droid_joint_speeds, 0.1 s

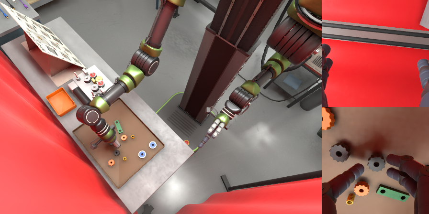R joints -3 25 71 40 -96 92, 613 -118 891, 0 0 -100, 10 -99 0, 33, tips 0 -26 145, 12 25 146, -12 24 146. L joints -7 -55 140 -10 -31 13, 360 216 1070, 100 0 7, 7 0 -100, 126, tips 0 75 145, 12 -74 147, -12 -74 147. Torso joints 696. Base. Camera 694 193 1857, -36 -24 -90, -67 74 7

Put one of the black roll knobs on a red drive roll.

[0.00, 0.00, -0.06, 0.00, 0.05, -0.04, 0.73, 0.000, 0.000, 0.000, 0.000, 0.000, 0.000, 0.000, 0.004, 0.009, 0.00, 0.00, 0.00, 0.00, 0.00, 0.00, 0.00, 0.000, 0.000, 0.000, 0.000, 0.000, 0.000, 0.000, 0.000, 0.000, 0.000, 0.000, 0.000, 0.00]
